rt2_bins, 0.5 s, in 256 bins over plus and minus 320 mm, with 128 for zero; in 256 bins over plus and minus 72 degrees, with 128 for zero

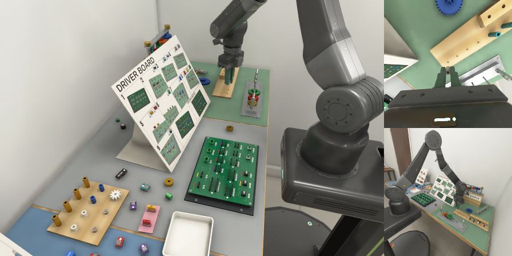R 397 -365 873, 0 0 -100, -50 -87 0, 11. Camera 305 602 1372, 20 -76 -62, -97 -26 1

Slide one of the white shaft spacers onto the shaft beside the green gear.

0 108 122 153 128 127 86 255
